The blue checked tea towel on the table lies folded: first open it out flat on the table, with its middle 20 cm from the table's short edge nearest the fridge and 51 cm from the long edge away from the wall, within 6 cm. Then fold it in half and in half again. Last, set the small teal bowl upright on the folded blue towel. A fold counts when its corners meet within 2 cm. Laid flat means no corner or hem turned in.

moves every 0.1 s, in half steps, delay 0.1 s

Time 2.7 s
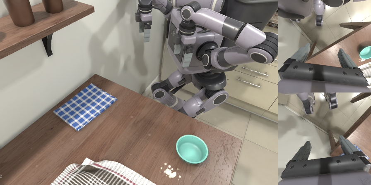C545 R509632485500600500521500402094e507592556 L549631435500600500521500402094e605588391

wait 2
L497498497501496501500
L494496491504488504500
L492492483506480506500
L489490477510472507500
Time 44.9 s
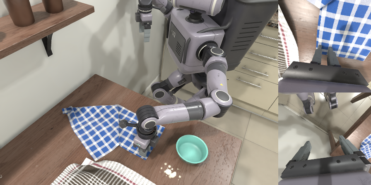C545 R509632485500600500521500402094e507592556 L506681348499600498554502584022e574637372

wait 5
L501500499
L501496499500494500500
L499490499500478500500
L497486500500456500500
L497488500500434500500
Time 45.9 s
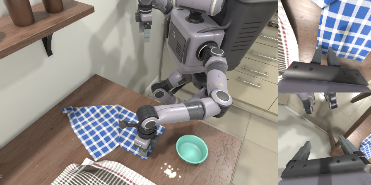C545 R509632485500600500521500402094e507592556 L506680348499600498547502588022e574637372

L497494497500420500500
L496498499500416500500
L497500500500412500500
L497500500500412500500
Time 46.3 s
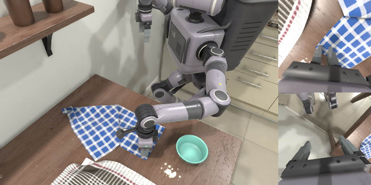C545 R509632485500600500521500402094e507592556 L505679347500600499485501599022e572637373

L497500497500414500500
L496498499500414500500
L497498500500422500500
L497500500500444500500
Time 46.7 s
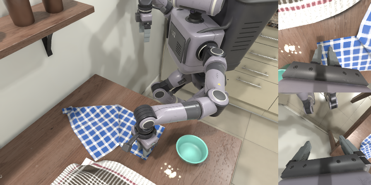C545 R509632485500600500521500402094e507592556 L505679347500600500434500575022e571637373

L499500499500468500500
hold
L500500500500498500500
L500500500
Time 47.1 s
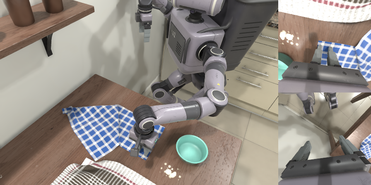C545 R509632485500600500521500402094e507592556 L504678347500600501416499554022e570637373

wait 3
L499502499
L500506497499500499500
L500510497
L500510497
L501510499
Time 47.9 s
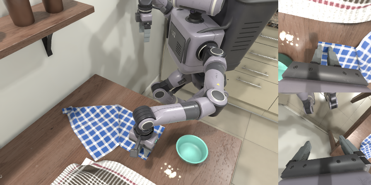C545 R509632485500600500521500402094e507592556 L504680347500600500416500554022e570637373

L500510500
L500510500
L500510500
L500500500
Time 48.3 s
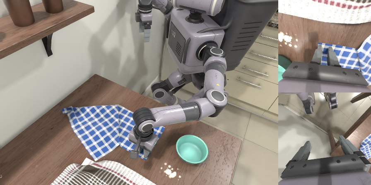C545 R509632485500600500521500402094e507592556 L504681346500600500416500554022e570638373

hold
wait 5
L500502500
L500504500
hold
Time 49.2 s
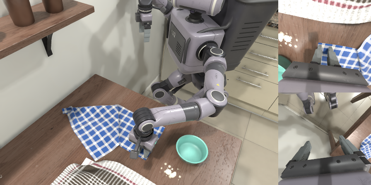C545 R509632485500600500521500402094e507592556 L504681346500600500416500554022e570638373

hold
hold
L500504500500500500494
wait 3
L500506500
L500506500500500500494
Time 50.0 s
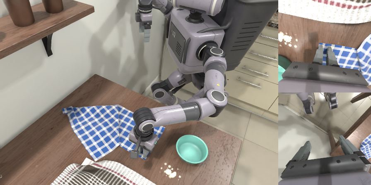C545 R509632485500600500521500402094e507592556 L504681346500600500416500554016e570638373

L501504499
L501504499500500497497
hold
L501506499500498500497
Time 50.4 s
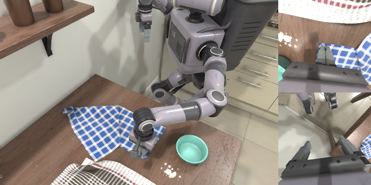C545 R509632485500600500521500402094e507592556 L504681346500600500416501554005e570638373

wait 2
L501504499
hold
L501506499500500500504
hold
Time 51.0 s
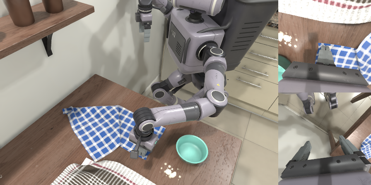C545 R509632485500600500521500402094e507592556 L504681346500600500415500553002e570638373

hold
L501506499500500497500
hold
hold
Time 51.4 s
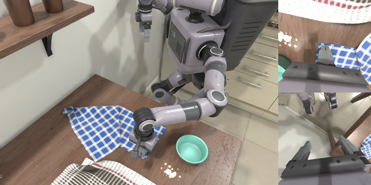C545 R509632485500600500521500402094e507592556 L504681347500600500415500553002e570638373

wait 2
L501496501500500500500
L506486503
L508464509
L511444517
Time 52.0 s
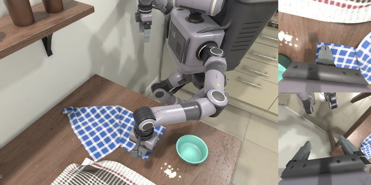C545 R509632485500600500521500402094e507592556 L505679347500600500415500553002e571637373

L514436526
L517442528
L513460521
L507478513
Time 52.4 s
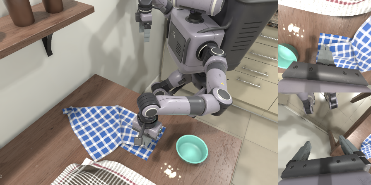C545 R509632485500600500521500402094e507592556 L508668352500600499416500553002e574634372

L503492506
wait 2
L500500500
hold
L503496503
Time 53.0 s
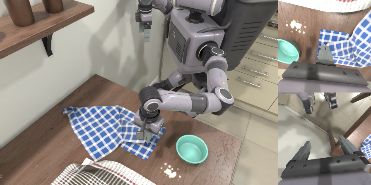C545 R509632485500600500521500402094e507592556 L509665353500600500416500554002e574634372

L507490510500498500500
L515476527500492500500
L528458548500486500500
L538452567501480501500
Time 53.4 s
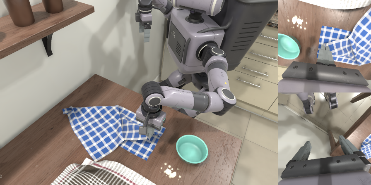C545 R509632485500600500521500402094e507592556 L511661358500600499413500550002e576633372

L543456573501474501500
L546466575501470499500
L547478580501466499500
L549494581501464499500
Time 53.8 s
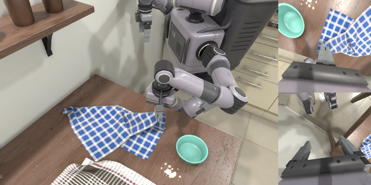C545 R509632485500600500521500402094e507592556 L521653373499600499405499532002e585630371

L549510581501464499500
L546524578503464497500
L543534573504464496500
L540546567506466494500
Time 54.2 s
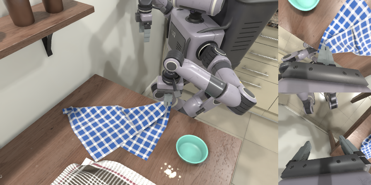C545 R509632485500600500521500402094e507592556 L531656390500600500400500506002e593631370

L536556563510468493500
L531560554513470490500
L525560543513474490500
L521556533509478492500
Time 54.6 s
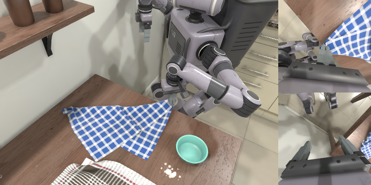C545 R509632485500600500521500402094e507592556 L539668403505600508402507483002e598634370

L515550524507484493500
L511540517506488494500
L507526510504492496500
L503512506
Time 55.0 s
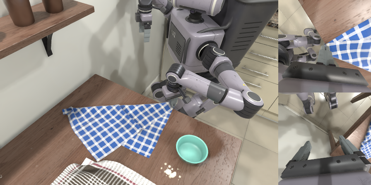C545 R509632485500600500521500402094e507592556 L542678408509599514405513472002e601636371

hold
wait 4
L501500499
hold
hold
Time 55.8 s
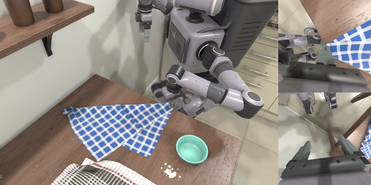C545 R509632485500600500521500402094e507592556 L542678408509599514405513472002e602637371

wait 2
L504502499
L510502496
L520502489500498500500
L527504485
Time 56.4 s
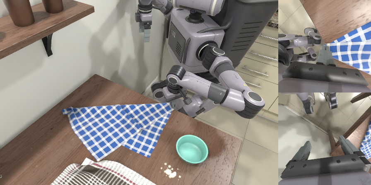C545 R509632485500600500521500402094e507592556 L544679408509599514405513472002e603637371

L524504487
L514502494
L506500497
hold
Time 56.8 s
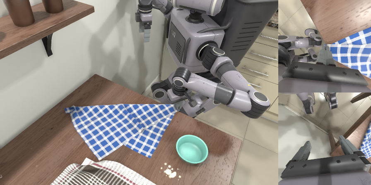C545 R509632485500600500521500402094e507592556 L548679405509599514405513471002e609638372

hold
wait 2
L500500500500500500524
hold
hold
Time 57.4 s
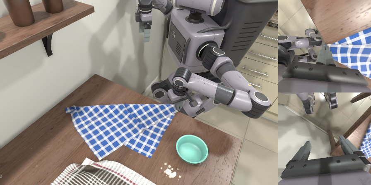C545 R509632485500600500521500402094e507592556 L548679405509599514405513471003e610638372

hold
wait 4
L500494500
L500484500
L494464497
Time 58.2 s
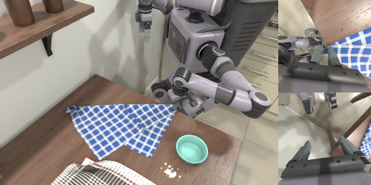C545 R509632485500600500521500402094e507592556 L548679405509599514405513471026e610638372

L487442493501504501500
L468442481499514504500
L442460464494526506500
L424478451494534506500
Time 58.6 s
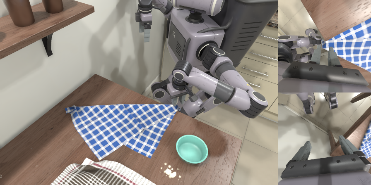C545 R509632485500600500521500402094e507592556 L545669403508599514404511475026e604636371

L418486446493536507500
L416486443491536508500
L416486446493538510500
L414486444494538508500e439478507
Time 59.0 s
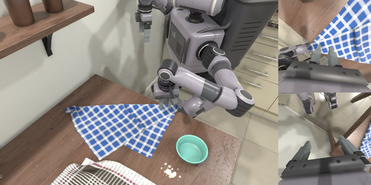C545 R509632485500600500521500402094e507592556 L528664392506600507400506500026e590633370

L414488444491538508500e439478509
L416492443489536511500
L414504441486532511500
L414514438483530511500
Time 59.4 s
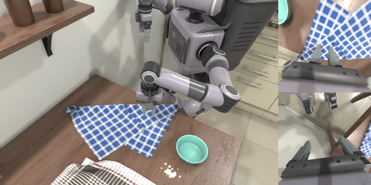C545 R509632485500600500521500402094e507592556 L509661380500600500404500528026e577629372

L416520440482530513500
L417522438480528514500
L417522438480528514500
L414522438479528513500
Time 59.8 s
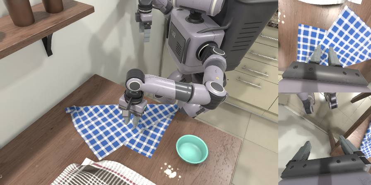C545 R509632485500600500521500402094e507592556 L491664367490599489412497548026e565629376

L414522438479528513500
L416520440480530514500
L417518441480528514500
L431516453483522511500
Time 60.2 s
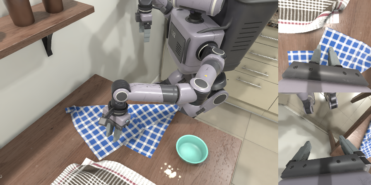C545 R509632485500600500521500402094e507592556 L472668355478595479425498566026e553630381

L455512468489516508500
L478506483
hold
L497500497
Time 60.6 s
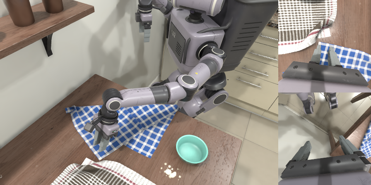C545 R509632485500600500521500402094e507592556 L462671347470592474433499575026e545631387

hold
hold
L500502500
L499506499497500500500
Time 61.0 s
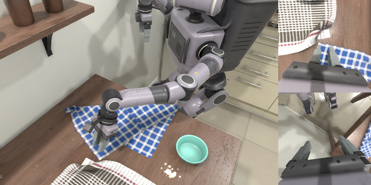C545 R509632485500600500521500402094e507592556 L461671347470592474433499575026e544631388

L497510497
L497510497499502501500
L497510497
L499510499499500501500
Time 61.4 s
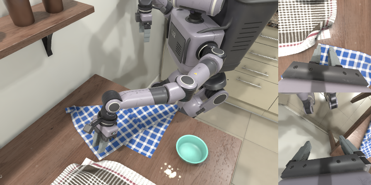C545 R509632485500600500521500402094e507592556 L461673347469591473434500575026e544632387

L497510500
L497510497499500501500
L497510497
L497510497499500501500
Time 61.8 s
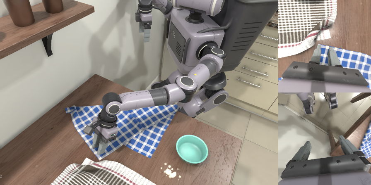C545 R509632485500600500521500402094e507592556 L460675346468591472434500575026e545633387

L497510497
L500512497499500501500
L499510499
L497510497499500501500
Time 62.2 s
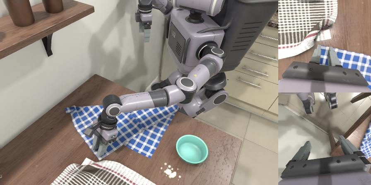C545 R509632485500600500521500402094e507592556 L460677346467590471434500575026e545634387

L497510500
L500510500
L501510499
L500512500
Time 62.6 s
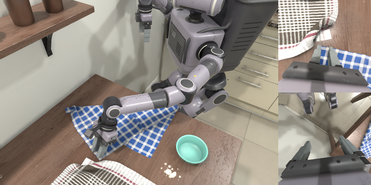C545 R509632485500600500521500402094e507592556 L459679346467590471434500575026e545635387

L500512500
L500500500
hold
hold
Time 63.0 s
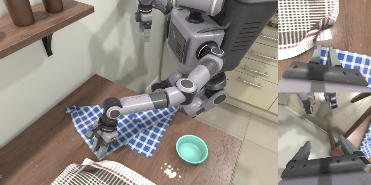C545 R509632485500600500521500402094e507592556 L459680345467590471434500575026e545636386

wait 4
L500502500
L500504500
hold
hold
hold
L500504500499500499494
hold
L500506500
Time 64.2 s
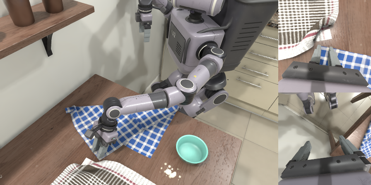C545 R509632485500600500521500402094e507592556 L459680346467590470434501575026e545636386

hold
hold
L501506499501500499494
hold
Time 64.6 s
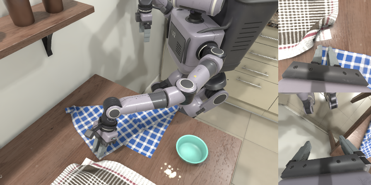C545 R509632485500600500521500402094e507592556 L459680346467590470434500575014e545636387

L500506497500500500495
hold
L501506499499500499497
hold
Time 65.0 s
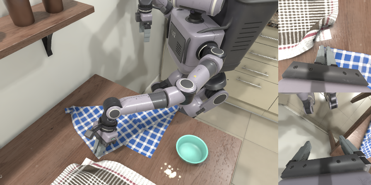C545 R509632485500600500521500402094e507592556 L459680346467590470434500575003e545636387

L500506500501500499497
hold
hold
L500506500500500500504
hold
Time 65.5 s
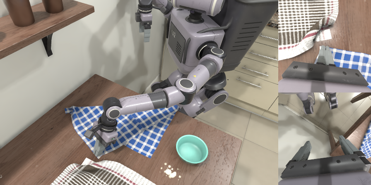C545 R509632485500600500521500402094e507592556 L459680346467590471434500575002e545636387

hold
hold
hold
hold
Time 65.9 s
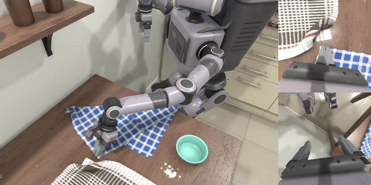C545 R509632485500600500521500402094e507592556 L459680346467590470434500575002e545636387

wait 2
L501496504501500499500
L501486513506500497500
L501464527511502494500
L501442544514504492500
L498432555511508492500
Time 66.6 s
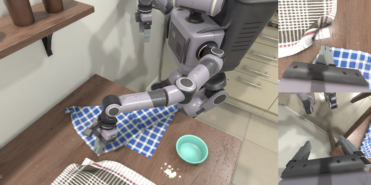C545 R509632485500600500521500402094e507592556 L460677348469591475434499575002e544634388

L497436554507510493500
L497456540506508494500
L497476523
L498492510
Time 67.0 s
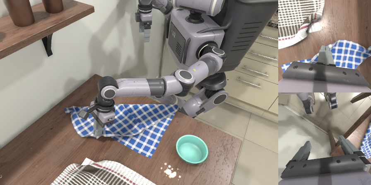C545 R509632485500600500521500402094e507592556 L459664359472594482439497579002e541627391

hold
hold
hold
hold
L499494507501504499500
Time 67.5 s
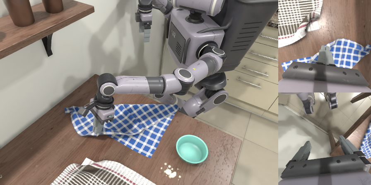C545 R509632485500600500521500402094e507592556 L459663360473595483439497579002e541627391

L497484520503508497500
L495466547504512496500
L492450569506518494500
L491444582510524493500
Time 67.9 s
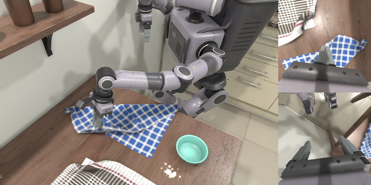C545 R509632485500600500521500402094e507592556 L458657367474596487445496583002e540625393

L489448586511526494500
L489458592511526497500
L489468597511528497500
L488472602513530499500
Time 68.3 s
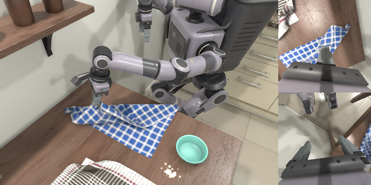C545 R509632485500600500521500402094e507592556 L456647386476597499462491592002e537619398

L488476602513532499500
L488484599510530502500
L486492600508530506500
L488506599506530511500
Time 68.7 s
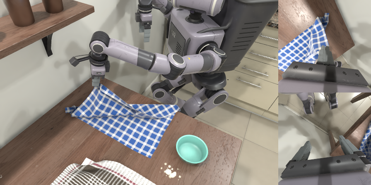C545 R509632485500600500521500402094e507592556 L454642409477597512484484597002e533618403

L488516599503528517500
L489520597500528520500
L489522597500528520500
L491528596501528518500
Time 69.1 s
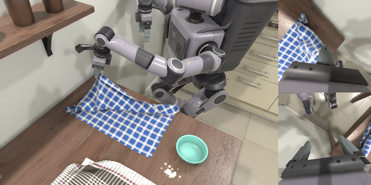C545 R509632485500600500521500402094e507592556 L452646431468593518508483598002e533622401

L489534595501526518500
L491544588498524518500
L494554582497522517500
L494560579497522517500
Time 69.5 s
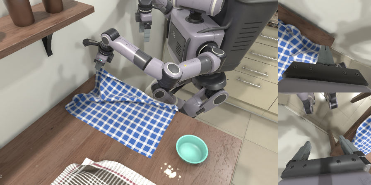C545 R509632485500600500521500402094e507592556 L450654451460588525528486595002e531628402

L494564576497522517500
L495570566496520516500
L497574554496516516500
L497568540497512511500
